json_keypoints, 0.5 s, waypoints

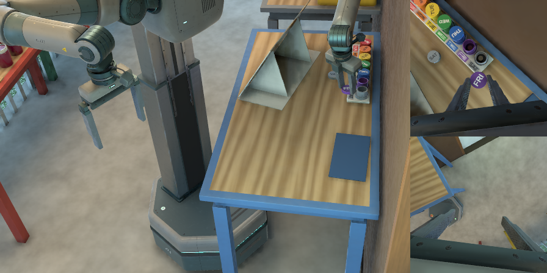R 410 -532 459, 0 0 -100, 0 -100 0, 128. L 477 373 83, 2 23 -97, 100 -8 0, 44. Base. Camera 1394 -998 1356, -59 44 -67, 67 73 -11
{"right": {"points": [410.3, -532.3, 578.7, 410.1, -458.0, 458.9, 410.1, -606.0, 458.5]}, "left": {"points": [475.1, 345.4, 199.4, 509.5, 370.8, 82.7, 445.3, 376.0, 82.7]}, "base": [0.0, 0.0, 0.000]}

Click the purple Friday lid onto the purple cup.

{"right": {"points": [410.5, -532.3, 578.8, 410.3, -458.1, 458.9, 410.4, -606.1, 458.6]}, "left": {"points": [468.2, 451.7, 197.2, 497.4, 478.7, 80.7, 442.7, 482.6, 80.8]}, "base": [-0.2, -0.1, 0.000]}
